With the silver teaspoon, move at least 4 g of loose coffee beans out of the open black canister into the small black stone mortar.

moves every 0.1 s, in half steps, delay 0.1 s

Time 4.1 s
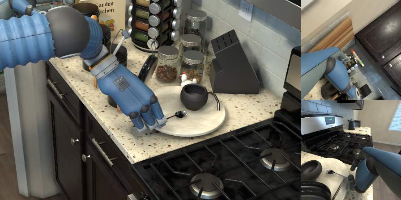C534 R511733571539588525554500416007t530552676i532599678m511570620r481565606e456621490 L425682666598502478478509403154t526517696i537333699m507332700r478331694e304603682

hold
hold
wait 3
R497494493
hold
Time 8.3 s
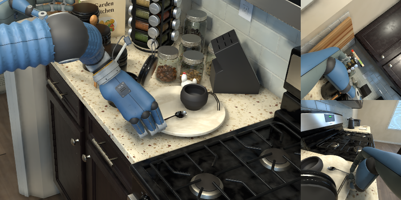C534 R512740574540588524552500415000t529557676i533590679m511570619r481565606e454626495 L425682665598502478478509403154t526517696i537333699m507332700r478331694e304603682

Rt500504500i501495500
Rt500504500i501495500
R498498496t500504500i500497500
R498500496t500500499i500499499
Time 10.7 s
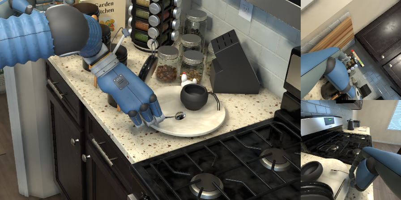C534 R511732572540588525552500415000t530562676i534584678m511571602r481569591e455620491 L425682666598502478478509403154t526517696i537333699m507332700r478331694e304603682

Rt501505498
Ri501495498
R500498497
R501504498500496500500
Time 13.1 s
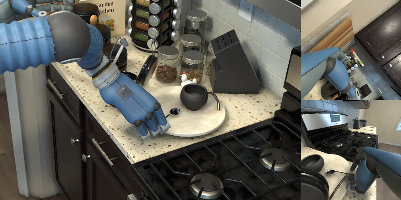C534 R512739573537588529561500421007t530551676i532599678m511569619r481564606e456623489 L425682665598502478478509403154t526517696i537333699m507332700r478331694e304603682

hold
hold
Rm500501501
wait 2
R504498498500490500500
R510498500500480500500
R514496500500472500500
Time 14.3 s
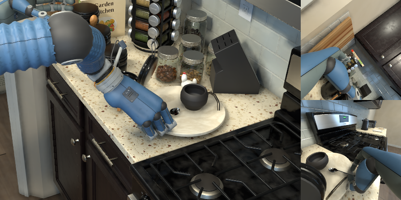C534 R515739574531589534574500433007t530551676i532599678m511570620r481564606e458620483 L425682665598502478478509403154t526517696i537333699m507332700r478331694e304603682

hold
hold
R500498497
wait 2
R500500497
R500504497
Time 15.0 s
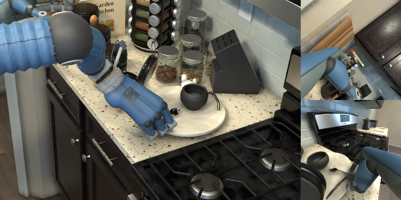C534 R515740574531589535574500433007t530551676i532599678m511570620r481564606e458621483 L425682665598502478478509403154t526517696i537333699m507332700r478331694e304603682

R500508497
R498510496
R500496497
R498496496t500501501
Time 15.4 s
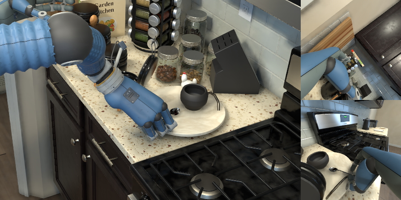C534 R515740574531588535574500433007t530551675i532599678m511570620r481564606e458621483 L425682665598502478478509403154t526517696i537333699m507332700r478331694e304603682

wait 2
Rt499500501
R500498497
Rt499500500
Rt499505500i500495500
hold
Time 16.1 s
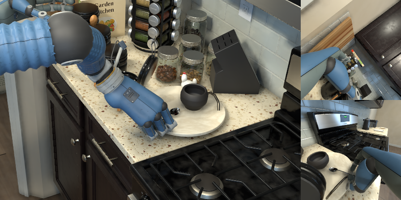C534 R515740574531588535574500433006t530552676i532599678m511570620r481564606e458621483 L425682665598502478478509403154t526517696i537333699m507332700r478331694e304603682

Rt500504500i501495500
Rt500503500i501495500
Ri501495500
Rt500503500i500495500
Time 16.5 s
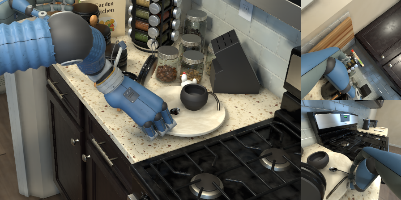C534 R515740574531589535574500433000t530557676i533592679m511570620r481564606e458621483 L425682665598502478478509403154t526517696i537333699m507332700r478331694e304603682

Rt499503500i500495500
Rt499504500i500495500
Rt500504500
Rt500504500
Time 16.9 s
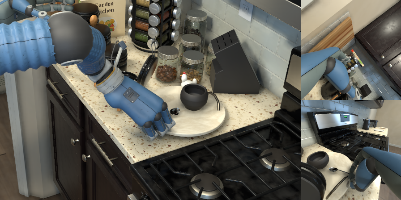C534 R515740574531589535574500433000t530561676i533587679m511570620r481564606e458621483 L425682665598502478478509403154t526517696i537333699m507332700r478331694e304603682

Rt500499500
Rt500501499i501497498m500500498r500500499
R500500497t500502498i501495497m500499495r500500495
Rm500499495
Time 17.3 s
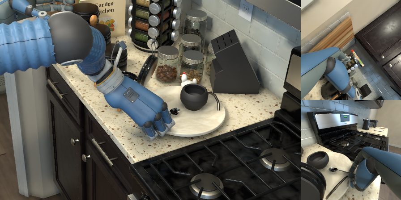C534 R515740574531589535574500433000t530562676i534586679m511570619r481564606e458621483 L425682665598502478478509403154t526517696i537333699m507332700r478331694e304603682

Rm500499495r500500495
Rt499501500i500498499m500500495r500500495
Rm500500495r500501496
Rt500501500m500501496r500502497
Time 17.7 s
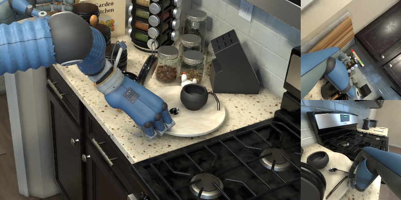C534 R515740574531589535574500433000t530561675i533586679m511569612r481565598e458621483 L425682665598502478478509403154t526517696i537333699m507332700r478331694e304603682

R498498496t500502500i501497499m500501497
R498496496501498498500t500502499m500501497r500501498
R498492496t500503499i501496498m500501497r500501498
R498488496m500501496r500501497
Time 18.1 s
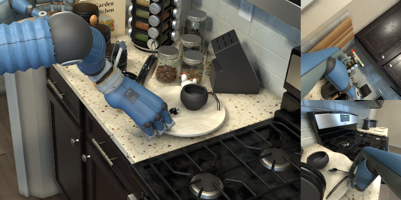C534 R515740574531588535575500433000t530562676i534586679m511570608r481566596e458621483 L425682665598502478478509403154t526517696i537333699m507332700r478331694e304603682

R500480497r500501497
R498474496t500501500i500498499m500500499r500500499
R496470495m500499503r500499502
R496470495m500499504r500499503
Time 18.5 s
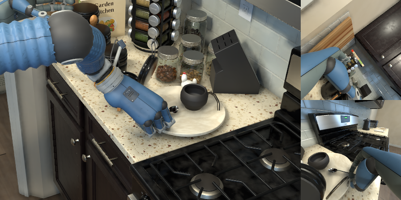C534 R515738574531588535575500434000t530561676i534586679m511571605r481567593e458619482 L425682665598502478478509403154t526517696i537333699m507332700r478331694e304603682

R498476496r500499503
R500484497
hold
hold
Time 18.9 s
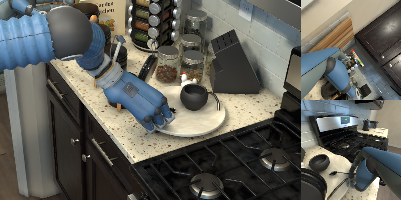C534 R514734574531588535575500434000t530561676i533586679m511570608r481566596e458617481 L425682665598502478478509403154t526517696i537333699m507332700r478331694e304603682

R498496496t500502499m500500502r500500501
R498496496
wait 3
Rm500500499r500500499
hold
hold
R498496496502500497500
R498498496505500493500
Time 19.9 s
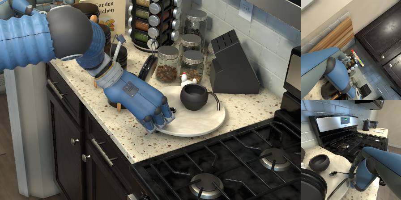C534 R514734574531588535575500434000t530561676i533586679m511570609r481566596e458617481 L425682665598502478478509403154t526517696i537333699m507332700r478331694e304603682

R498498496510500490500
R496498495514500488500
R497498493518500486500
R496498495518500486500t500503499m500500499r500501499
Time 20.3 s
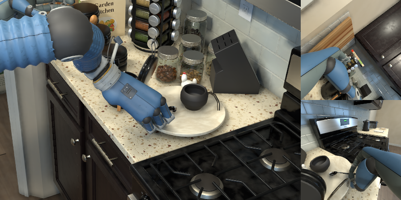C534 R514734574536584540575499434000t530561676i533586679m511570609r481566596e458617480 L425682665598502478478509403154t526517696i537333699m507332700r478331694e304603682

R496500495516500487500i501497498m500501498
R496498495513500489500t501504498i501496498m500501496r500501497
R498498496m500501496r500501496
Rt501505498i501495498m500501496r500501496
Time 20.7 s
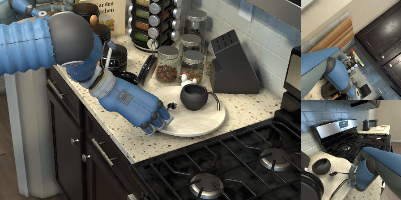C534 R514734574542578547575500434000t530561676i534586679m511571606r481567594e459619478 L425682665598502478478509403154t526517696i537333699m507332700r478331694e304603682

Ri501494497m500501497r500501497
Rt500503499i500496498
Rt500502499i500497498m500499500r500500501
Rm500499503r500499503
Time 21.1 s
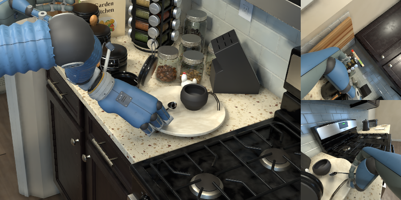C534 R514734574542577547575500434000t530561676i533586679m511572602r481568591e459619478 L425682666598502478478509403154t526517696i537333699m507332700r478331694e304603682

R493498493500502500500m500499504r500499504
R482498484503506500500
R462500471503516500500
R442504454506526499500
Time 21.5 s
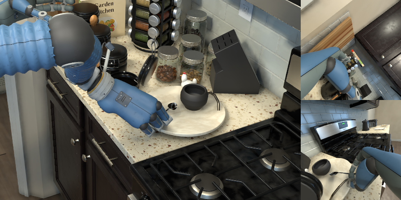C534 R513734573543577547574500432000t530561676i533586679m511571606r481567595e459619478 L425682665598502478478509403154t526517696i537333699m507332700r478331694e304603682

R425506444507534497500m500500501r500499501
R413510436508540496500t500503499r500499500e497536525
R409512435508544496500i501496498m500500499r500500498e496548529
R407514434508546496500t500504498i501495497m500501497r500501497
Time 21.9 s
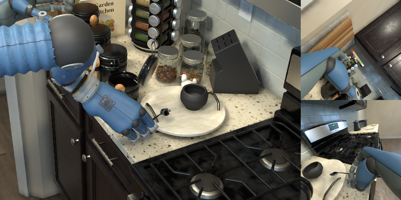C534 R502735564552575541560502420000t530561676i533586679m511571607r481566595e459623480 L425682665598502478478509403154t526517696i537333699m507332700r478331694e304603682

R415518440506542495500m500501496r500501497
R425526447505536496500t501505498i501494497m500501496r500502497
R442538457502528497500
R459552468
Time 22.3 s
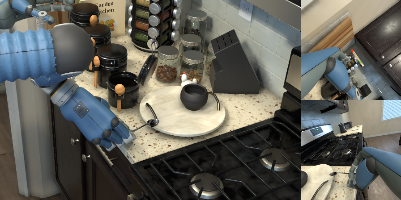C534 R490738554562572532541504409000t530561676i533586679m511572602r481568591e458630484 L425682666598502478478509403154t526517696i537333699m507332700r478331694e304603682

R474554481500510500500t500505498
R485550490
R493534493t500504498i501495497
R496520495t500505498i501494497
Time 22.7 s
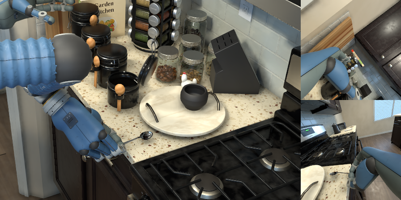C534 R486746551564571528536504407000t530562676i533586679m511572602r481569590e457637487 L425682666598502478478509403154t526517696i537333699m507332700r478331694e304603682

R498510496
Rt500503499i501496498
Rt500501499i501497498m500499501r500499501
Rt500501500m500499503r500499503
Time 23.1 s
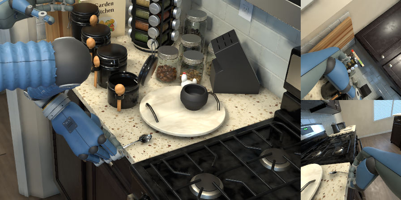C534 R485748551564571528536504407000t530562675i533586679m511572602r481569590e457638488 L425682665598502478478509403154t526517696i537333699m507332700r478331694e304603682

Rm500499504r500498504
Rm500499504
Ri500498499m500500502
Rt500501500i500499500m500500499r500501499
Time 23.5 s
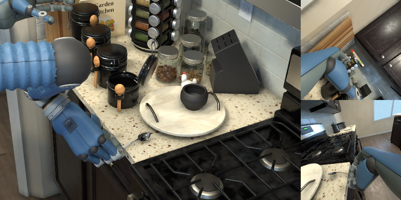C534 R485748551564572528536504407000t530562676i534586679m511571606r481567594e457638488 L425682665598502478478509403154t526517696i537333699m507332700r478331694e304603682

Rt500499500i500501500m500501497r500501498
R498496496t500497500i500502500m500500498
Rt500496500i500504500m500500499
Rt500495500i499505500
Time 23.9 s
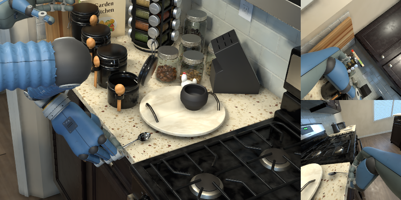C534 R485748551564572528536504407000t530560676i534587679m511571604r481568593e457637487 L425682666598502478478509403154t526517696i537333699m507332700r478331694e304603682

Rt500490500i499512499m500499507r500498506
Rt500493500i499510499m500500510r500497510
Ri499507500m499500510r500497510
Ri499502500m499500508r500499507
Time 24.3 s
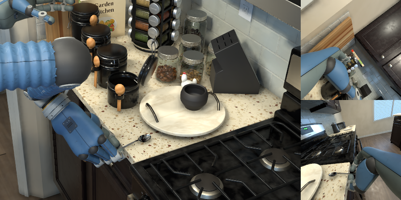C534 R485748551564572528536504407007t530551676i533598678m511570612r481565600e457637487 L425682665598502478478509403154t526517696i537333699m507332700r478331694e304603682

Rm500499506r500500504
Rm500500503r500500503
Rm500500502
hold
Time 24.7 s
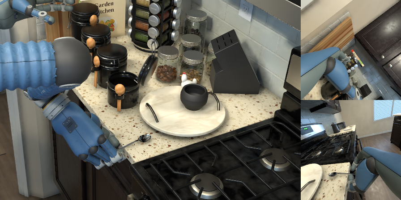C534 R485748551564572528536504407008t530551676i532600679m511570619r481564606e457637487 L425682665598502478478509403154t526517696i537333699m507332700r478331694e304603682

R498496499
hold
R498494499
R495490494
R487482491
R469474481e499478504
R455468473e498462513
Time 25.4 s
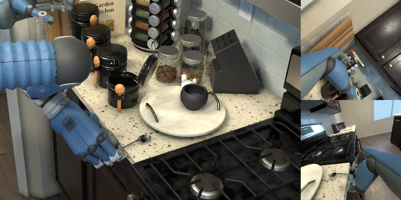C534 R484746550564572528536505407008t530551676i532600679m511570619r481564606e457636487 L425682665598502478478509403154t526517696i537333699m507332700r478331694e304603682

R450470470e496458517 Le508502499
R454474472500500500500e491462523
R469484481e493474517
Re494486515
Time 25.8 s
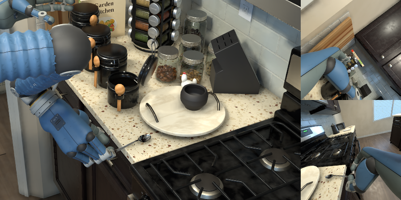C534 R476742546564571529537505407008t530551676i532600679m511570619r481564606e456629489 L425682665598502478478509403154t526517696i537333699m507332700r478331694e304603682

hold
R498496496
hold
hold
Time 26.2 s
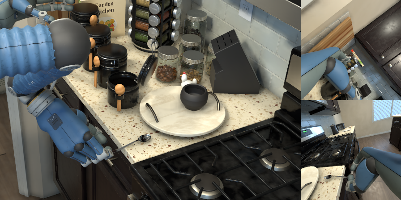C534 R476742545564571528536505407008t530551676i532600679m511570619r481564606e456628490 L425682665598502478478509403154t526517696i537333699m507332700r478331694e304603682

hold
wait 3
Rt500499502i500502503
Rt500489511i497516514
Rt499469522i495541522
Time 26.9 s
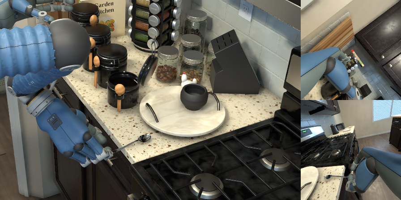C534 R476742545564572528536504407013t530548679i531604684m511570619r481564606e456628490 L425682665598502478478509403154t526517696i537333699m507332700r478331694e304603682

Rt500446520i496557515m500500501
Rt499450510i498548503
Rt497462499
Ri500509498
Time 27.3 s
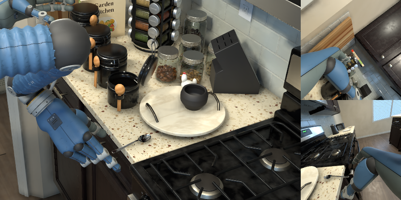C534 R476742545564572528536504407101t528490699i526665698m511570620r481564606e456628490 L425682665598502478478509403154t526517696i537333699m507332700r478331694e304603682

R498498499
hold
Rt500505501i500488502
R496498495507502500500t500513502
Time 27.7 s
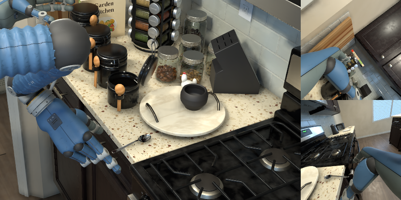C534 R476742546564572528536504407108t526484697i526664698m511570620r481564606e456628490 L425682665598502478478509403154t526517696i537333699m507332700r478331694e304603682

R494498491514504500500t500517501i500488501
R487500484529508501500t500513500i500487500
R482502480540512502500t500510499i500487500
R476504475555514502500t500513500i500487500
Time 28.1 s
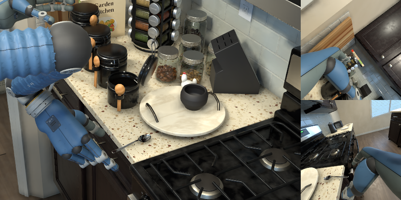C534 R474742545565568534532516407080t526502698i527645699m511570620r481564606e458629485 L425682665597502478478509403154t526517696i537333699m507332700r478331694e304603682

R474506471564516504500t500515500i500487500
R470508469569518503500t500514500i500487500
R469508468571518504500t500511500i500487500
R469510471571520504500t500510500i500487500
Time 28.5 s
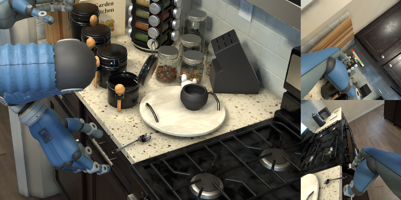C534 R470743541568553550523549416055t526518698i527629699m511570620r481564606e462633470 L425682665597502478478509403154t526517696i537333699m507332700r478331694e304603682

R473510476571518504500t500509500i500488500e508558395
R479514481571518504500t500509500i500489500e502566396
R486516488571518504500t500509500i501489500
R497518493571518504500t500509500i501489500
